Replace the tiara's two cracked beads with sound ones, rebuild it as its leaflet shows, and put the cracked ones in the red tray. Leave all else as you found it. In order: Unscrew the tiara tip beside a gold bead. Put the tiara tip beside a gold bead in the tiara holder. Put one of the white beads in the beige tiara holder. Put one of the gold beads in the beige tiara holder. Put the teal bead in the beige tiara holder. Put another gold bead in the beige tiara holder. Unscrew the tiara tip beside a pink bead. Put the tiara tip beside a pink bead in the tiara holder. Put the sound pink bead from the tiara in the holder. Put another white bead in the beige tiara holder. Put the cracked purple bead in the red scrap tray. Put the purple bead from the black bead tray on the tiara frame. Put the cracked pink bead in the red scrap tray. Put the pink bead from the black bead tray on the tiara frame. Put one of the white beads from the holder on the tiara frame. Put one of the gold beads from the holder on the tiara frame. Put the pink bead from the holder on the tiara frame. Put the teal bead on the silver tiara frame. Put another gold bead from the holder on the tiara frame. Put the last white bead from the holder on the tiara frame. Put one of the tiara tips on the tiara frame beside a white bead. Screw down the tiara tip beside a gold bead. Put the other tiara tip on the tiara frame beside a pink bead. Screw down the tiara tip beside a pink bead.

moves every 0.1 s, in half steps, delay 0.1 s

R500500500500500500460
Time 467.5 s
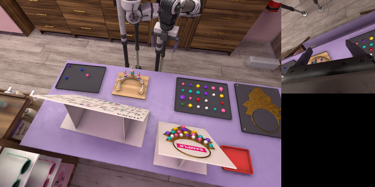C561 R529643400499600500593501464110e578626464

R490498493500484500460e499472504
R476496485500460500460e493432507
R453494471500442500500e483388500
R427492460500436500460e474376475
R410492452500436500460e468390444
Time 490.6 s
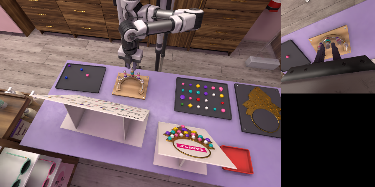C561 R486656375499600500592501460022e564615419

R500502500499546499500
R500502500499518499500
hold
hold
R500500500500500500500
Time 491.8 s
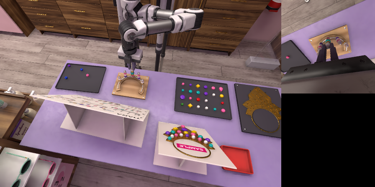C561 R486656375499600499598501478013e564614419

R500502500500386500500e496450518
R500502500500386500500
R500502500500388500500
R499500499500388500500e496472510
R499500499500386500500e496484504
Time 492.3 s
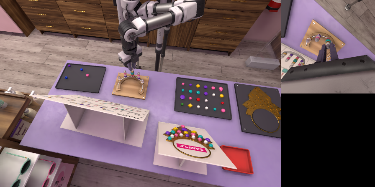C561 R486656376500600499571501570013e563602423

R499500499500386500500e499500499
R499502499500386500500e500500500
R499502499500388500500e500504497
R500500497500386500500e500498500
R499502496500386500500e503506497
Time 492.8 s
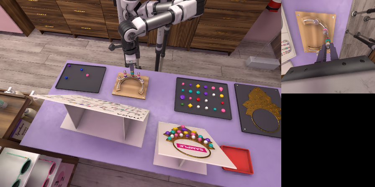C561 R486656376501600500480500598013e562600424

R499502496499386501500e500500500
R499502496499388501500e501506499
R500502497500386500500e500500500
R500502497500386500500e500502500
R500502497499386499500e500498500
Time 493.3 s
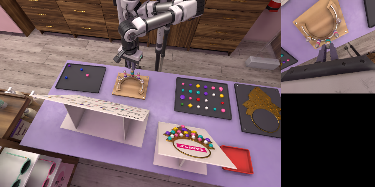C561 R486656376501600501407500536013e562600424

R500500497499388499500e501504499
R499500499499388499500e500498500
R499500499499386499500e501504499
R499500499500386500500e499496501
R499500499500386500500e500500500
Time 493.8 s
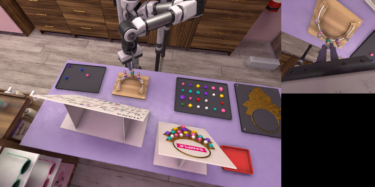C561 R485656376500600501419501441013e562600424

R499500499500386500500e500498500
R499500496499386499500
R499500496499392499514
R499502496500422500509e490468510
R499502496500454500500e500500500
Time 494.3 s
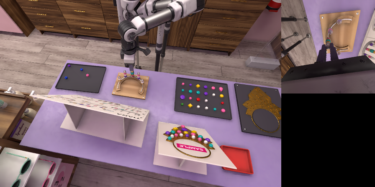C561 R485655376500600501503501400013e561595425

R499502496500480500500
R500500500
hold
hold
hold
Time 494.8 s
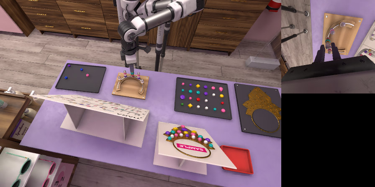C561 R485656375500600501516501401022e561595425

hold
R500500500500544500500
R500500500500590500500
R500502500500612500500e514556480
R500502500500612500500
R500500500500614500500
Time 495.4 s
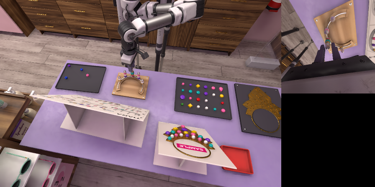C561 R485656376500600501458501409022e562602423

R500500500500614500500
R500500500500614500500
R500500500500612500500e501512496
R500500500500612500500
R500500500500612500500e500492503
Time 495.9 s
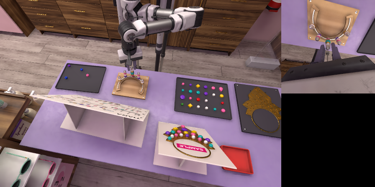C561 R485656376501600500401501486022e563612419

R500500500500614500500e500502500
R501498499500614500500e500494503
R500500500500614500500e500502500
R500500500500614500500e501506499
R500500500500614500500e501500501
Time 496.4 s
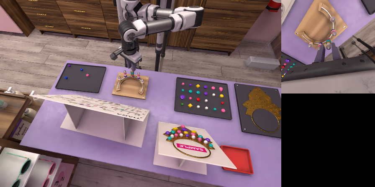C561 R486656376501600500434501576022e563611419

R500500500500612500500
R500500500500612500500e500494503
R499500501500614500500e499500499
R500500500500614500500e499492501
R500502500500614500500e499502499
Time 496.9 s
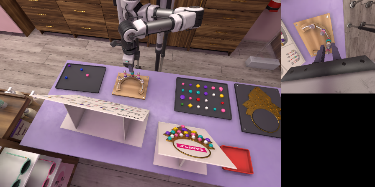C561 R486655376500600499528501596022e563612419

R500500500500612500500e499502499
R499500501500614500500e496496499
R500500500500614500500
R501500499500614500500e499494501
R500500500500612500500e500500500
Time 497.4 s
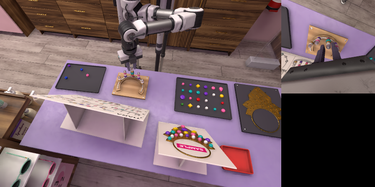C561 R486656375499600499596501528022e563612419

R501498501499612499500e499492501
R500500500500614500500e499500499
R501500499500608500478
R499500499500580500500
R499498499500546500500
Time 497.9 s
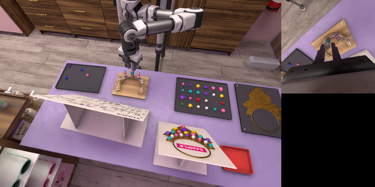C561 R486656375499600500578501438022e563613419

R500498500500518500500
R500500500500506500500
hold
hold
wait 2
R500500500500454500500
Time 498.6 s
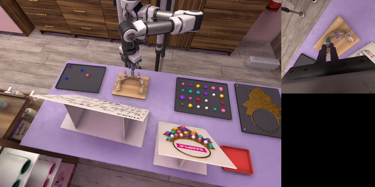C561 R485655375499600500569501427013e563615418

R500500500500408500500
R499500501500384500500e496446518
R500500503500384500500
R501500501500382500500
R501500501500382500500
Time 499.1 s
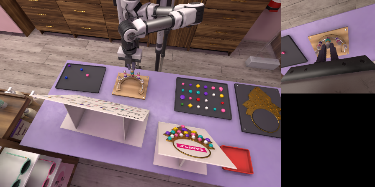C561 R486655375499600499600501490013e563606421

R500500500501384501500e493470510
R500500500501384501500e496486504
R497500500501384501500e499500499
R497502500500382500500e499498499
R496502499500382500500e500502497
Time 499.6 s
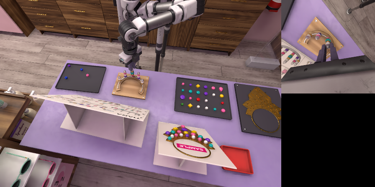C561 R486655375500600499559501580013e562600424

R496502499500384500500e499498499
R496502499500384500500e500504497
R497502497499382501500e500500500
R496502496499382501500e503514494
R496502496499384501500e499500499
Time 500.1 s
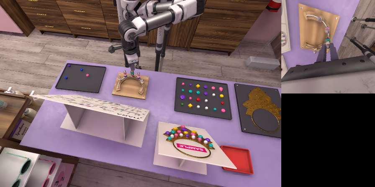C561 R486655376501600500461500592013e562599424

R496502496497384500500e500506497
R497502494497382500500e499494501
R497502494497382500500e500506497
R497500494499384501500e499494501
R500502494497384500500e501506499
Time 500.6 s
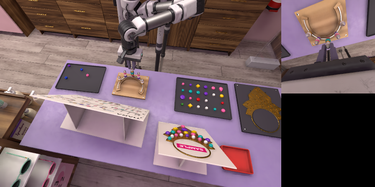C561 R486655377501600501401501514013e562599424

R500502494497382500500e500502500
R500502494499382499500e501510496
R500502494500382500500e500500500
R501500496500384500500e501504499
R501500496499388499500
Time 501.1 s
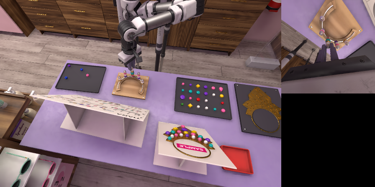C561 R485655376500600501437501423013e562600424

R501500496499418499500e497484506
R503500497499454499500
R501496499500482500500
R501490499500494500500
hold
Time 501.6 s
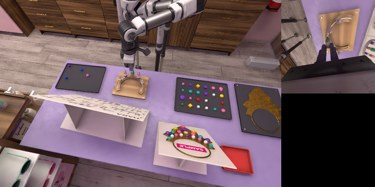C561 R485655376500600501492501400013e561597425

hold
hold
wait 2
R500492500
R501484499500506500500
R501484487500538500500
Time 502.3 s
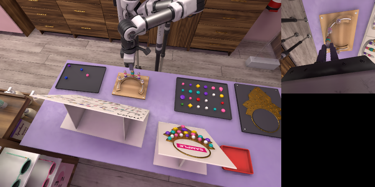C561 R485654376500600501493501400013e561596425

R501494473500572500500
R502506460500592500500
R504514450500596500500
R506520442500598500500
R509526436500598500500
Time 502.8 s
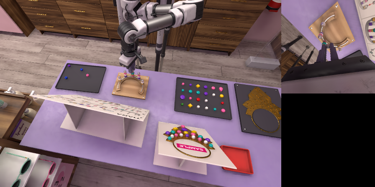C561 R486653368500600501439501421013e561604419

R511530435497598500500
R509536439497596500500
R506544445497596500500
R505552452500598500500
R505552460500598500500
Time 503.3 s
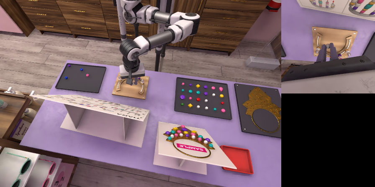C561 R488661353501600501400501494013e557616409

R502550469500598500500e491542483
R501544479497598500500e496538490
R500538489499592501500e499534493
R501526496500558500500
R500520500500524500514
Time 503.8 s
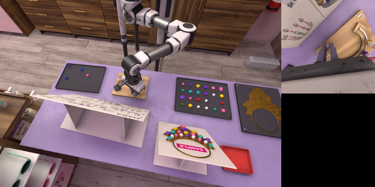C561 R489673346501600500430500571013e556626406

R500514500500504500513
hold
R500500500
hold
hold
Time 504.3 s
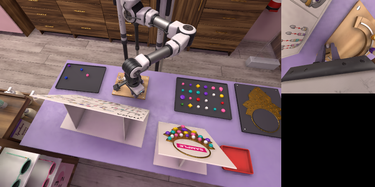C561 R489676346500600500438500578025e556627405

hold
hold
R500482500
R500462503500504500500
R499434516499524499500
R495418534499546499500e506432517
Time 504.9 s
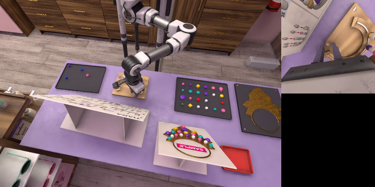C561 R489671346501600500440500580026e556626405

R489422560500558500500e514434528
R488436581500560500500e522440541
R487450596501560501500e523446548
R488460601503560500500
R493484588503560500500
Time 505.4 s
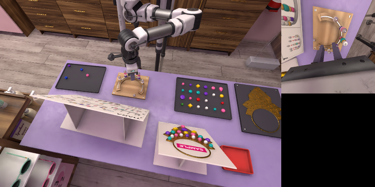C561 R487654364501600499486501599026e560611413

R497508567500558500500e520508528
R498530537501538501500e513492524
R499536516e506490514
R500530503
R501520499
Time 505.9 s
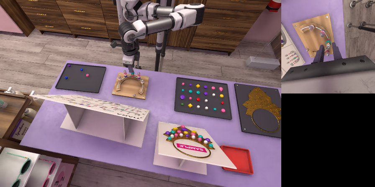C561 R486658376500600499519501598026e564609420

hold
hold
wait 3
R501500499500500500484
R504500499
hold
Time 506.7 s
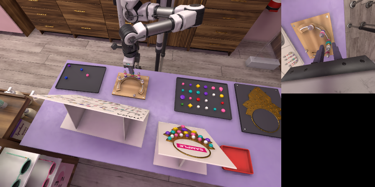C561 R486660376500600499518501598026e564610420

hold
hold
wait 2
R500500497500500500494
hold
hold
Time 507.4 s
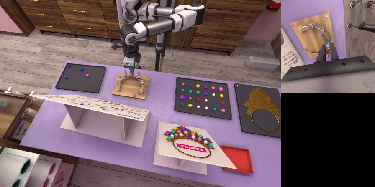C561 R486660376500600500518500598015e564610421

R499488499e497502500
R499474499
R497462497
R497458494
R497470480
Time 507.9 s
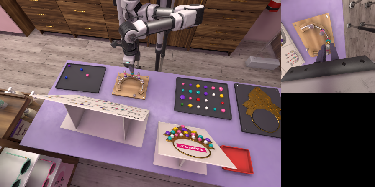C561 R486655376500600500518500598015e563609420

R498486462
R498510436
R495530419
R493544415
R492552419
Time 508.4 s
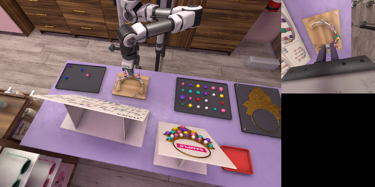C561 R485654364500600500518500598014e559608414

R492564428
R491572441
R494570463
R497558483
R499540496
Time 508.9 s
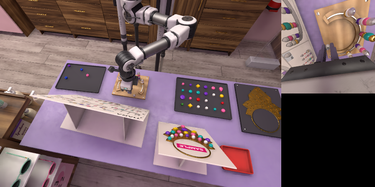C561 R483670347500600500518500598014e553616404

R499524499499500499515
R501512499500500500511
R501506499
hold
hold
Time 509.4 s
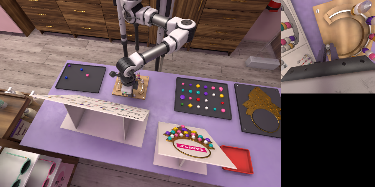C561 R484676347500600500518500598014e553619404

hold
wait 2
R500488500
R500472503
R502444513
R505424530
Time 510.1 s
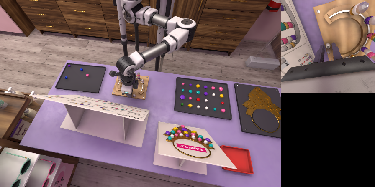C561 R483673347500600500518500598025e553618404

R506420554
R508430578
R510446593500500500500
R511458600
R507480588
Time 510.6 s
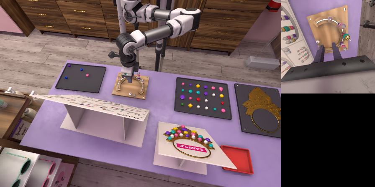C561 R485656362500600499518501598025e558609413

R502502566
R498532537
R497550514
R499544501
R500528500
